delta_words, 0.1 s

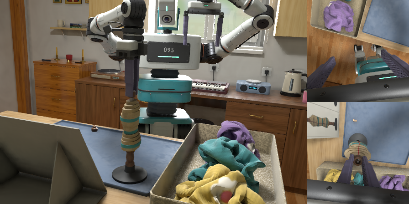R -62 208 916, 0 100 0, 37 0 93, 23. L 206 59 1252, 0 100 0, -100 0 -7, 128. Base. Camera 514, 1 25 97, 100 -4 0

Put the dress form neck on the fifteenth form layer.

R down 7 close 7 B500500500
